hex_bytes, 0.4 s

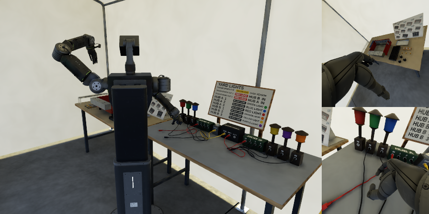R 127 670 1759, -29 88 38, 82 3 57, 15, tips 14 20 91, 14 58 92, 5 37 62, -8 34 56, -17 32 50. L -531 143 1767, 0 100 0, 8 0 -100, 81, tips 13 10 103, 18 -89 104, 3 -90 105, -11 -90 102, -24 -88 86. Base. Camera 1570, 0 28 96, 100 0 0

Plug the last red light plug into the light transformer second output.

8B17308C6952805560CD6800800800800800800800800800800800800800800800800800800800800800000800800800800800800800800800800800800800800800800800800
